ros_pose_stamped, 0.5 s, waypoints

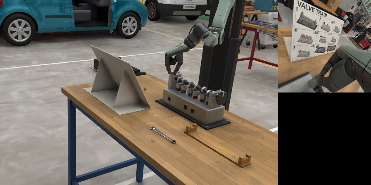R 670 -254 1044, 1 0 -100, -11 -99 0, 0, tips 19 42 148, 22 67 150, 8 54 76, -14 52 67. Base. Camera 2388 -58 1549, -92 -20 -35, -23 97 7
pose: {position: {x: 0.6697, y: -0.2535, z: 1.0440}, orientation: {x: 0.998, y: -0.057, z: 0.006, w: 0.001}}
gripper: {position: 0.0000}
thumb: {thumb_x: 0.0189, thumb_y: 0.0415, thumb_z: 0.1484}
index: {index_x: 0.0221, index_y: 0.0672, index_z: 0.1503}
middle: {middle_x: 0.0083, middle_y: 0.0535, middle_z: 0.0763}
ring: {ring_x: -0.0135, ring_y: 0.0516, ring_z: 0.0670}
base: {forward: 0.0000, left: 0.0000, turn_left: 0.000}

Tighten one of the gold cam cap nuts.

pose: {position: {x: 0.6707, y: -0.2518, z: 1.0447}, orientation: {x: 0.996, y: -0.095, z: 0.001, w: -0.002}}
thumb: {thumb_x: 0.0245, thumb_y: 0.0606, thumb_z: 0.1418}
index: {index_x: 0.0249, index_y: 0.0481, index_z: 0.1427}
middle: {middle_x: 0.0083, middle_y: 0.0535, middle_z: 0.0762}
ring: {ring_x: -0.0135, ring_y: 0.0517, ring_z: 0.0669}
